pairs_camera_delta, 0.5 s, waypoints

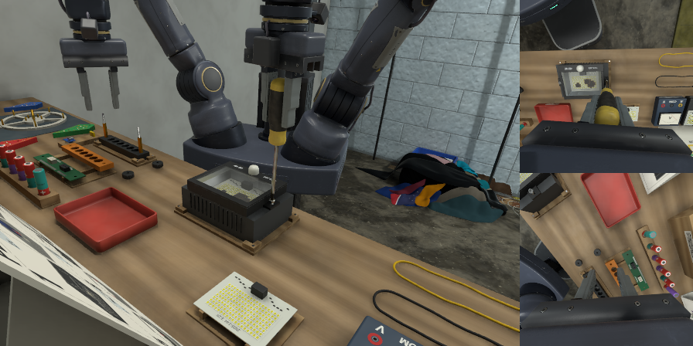R -318 -141 700, -5 90 42, -89 16 -43, 39. L 28 -87 528, -4 90 43, 71 33 -62, 29. Base. Camera 1163, 5 -90 -43

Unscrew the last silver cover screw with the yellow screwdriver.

R: position x=+0 y=+0 z=+0 rotation rx=+0.1 ry=+0.0 rz=+0.0 | L: position x=+1 y=+4 z=+2 rotation rx=+0.2 ry=-0.2 rz=+0.1 grip=-29 | base forward=+0 left=+0 turn_left=+0.0
